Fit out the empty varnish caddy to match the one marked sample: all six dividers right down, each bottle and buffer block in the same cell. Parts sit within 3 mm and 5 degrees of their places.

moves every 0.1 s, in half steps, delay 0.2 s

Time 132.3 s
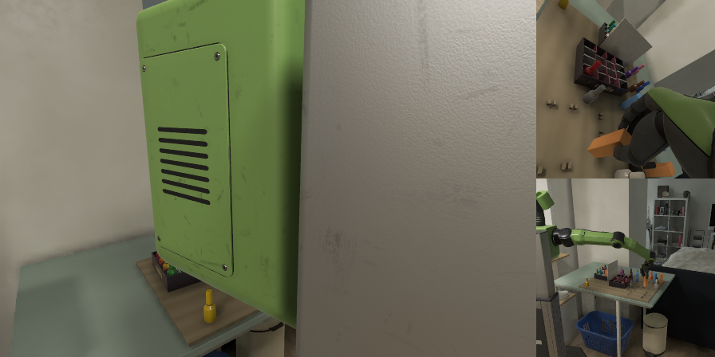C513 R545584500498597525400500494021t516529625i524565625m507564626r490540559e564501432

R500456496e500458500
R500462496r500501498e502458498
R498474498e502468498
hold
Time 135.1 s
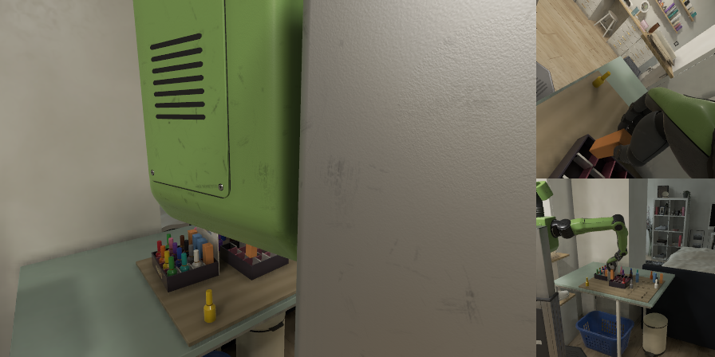C513 R490584452480596518426497432021t515529625i524565625m506564625r490543556e549478440

hold
hold
R500500498498498496500
R498502498499498494500
R496502498499500494500
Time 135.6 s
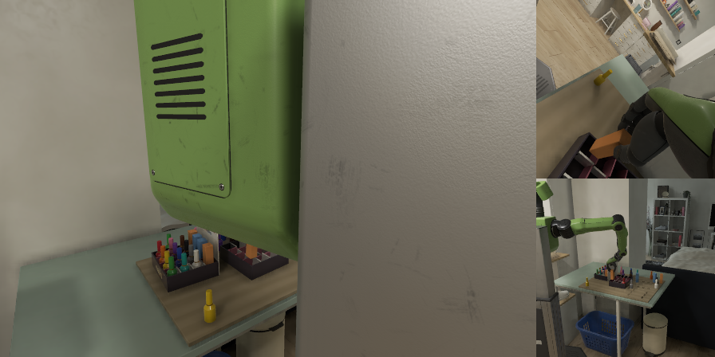C513 R490585452481597517427498432021t515529625i524565625m506564625r490543556e548478440

R498502496498500496500
hold
hold
hold
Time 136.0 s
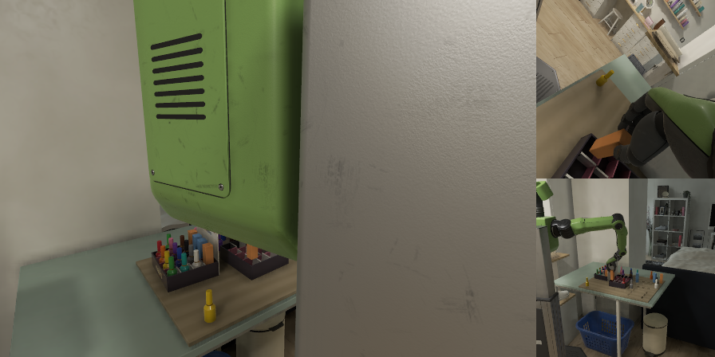C513 R490585451484597517427500432021t515529625i524565625m506564625r490543556e545477441

R496498502
R496496504
R498498502502500498500
hold
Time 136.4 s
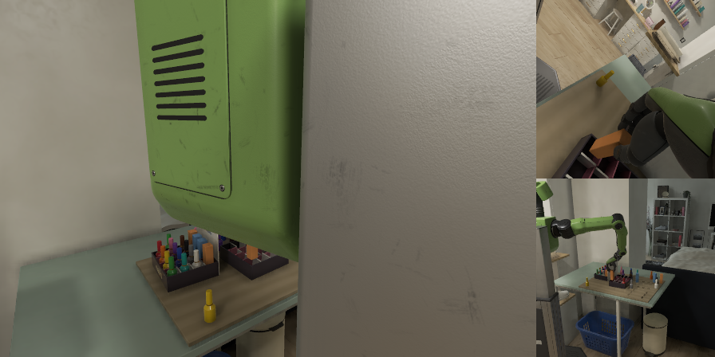C513 R489585452484597517427500432021t515529625i524565625m506564625r490543556e545477441

R500500498500500500500
R500500500
Rt499512497
R498510500e500512500
